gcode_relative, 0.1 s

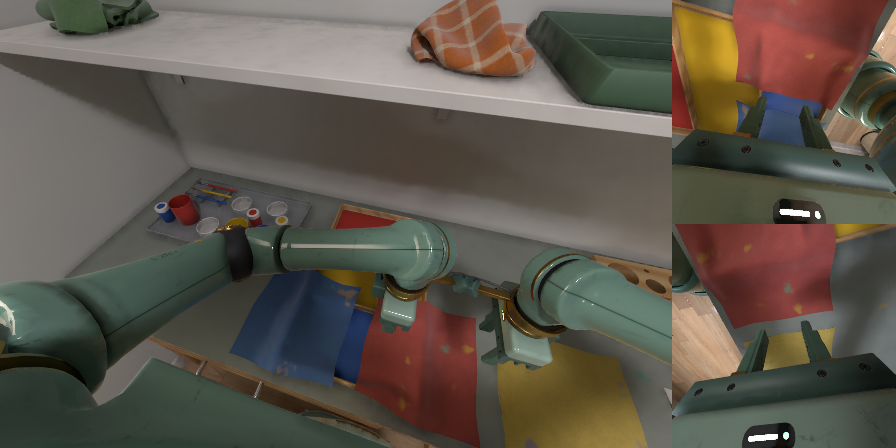R 337 -199 138, 0 0 -100, 100 0 0, 47. L 338 -22 139, 0 0 -100, -100 0 0, 47. Base. Head 17 49. Camera 126 23 615, 63 19 -75, 29 -96 0

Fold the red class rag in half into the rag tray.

T1 G91 G1 X-2.5 Y0.2 Z-20.4 A0.1 B-0.2 C0.0 S42.8
T2 G91 G1 X-1.5 Y-1.1 Z-20.1 A0.2 B0.3 C0.0 S43.0
